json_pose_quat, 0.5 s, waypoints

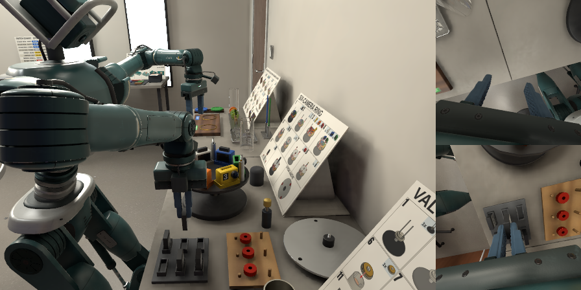R 347 -198 109, 1 0 -100, 100 0 1, 10. L 349 330 197, 0 0 -100, -51 -86 0, 62. Base. Camera 424 -774 505, 1 93 -37, 100 -2 -2
{"right": {"position": [0.347, -0.198, 0.109], "rotation": [0.001, 0.709, 0.705, 0.003], "gripper": 0.010}, "left": {"position": [0.349, 0.330, 0.197], "rotation": [0.001, 0.965, -0.263, 0.000], "gripper": 0.062}, "base": [0.000, 0.000, 0.000]}

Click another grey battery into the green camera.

{"right": {"position": [0.408, -0.111, 0.198], "rotation": [0.002, 0.707, 0.707, 0.001], "gripper": 0.000}, "left": {"position": [0.349, 0.329, 0.197]}}
